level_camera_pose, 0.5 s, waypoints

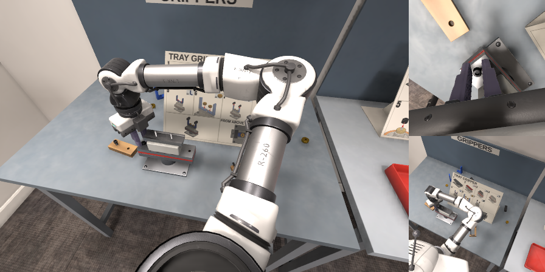R -201 446 392, 0 100 0, 64 0 77, 17. Base. Camera 528, 0 74 68, 100 0 0
R450611348500600500564500577017 B500500500

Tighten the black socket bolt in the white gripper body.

R449611346500600500479500598017
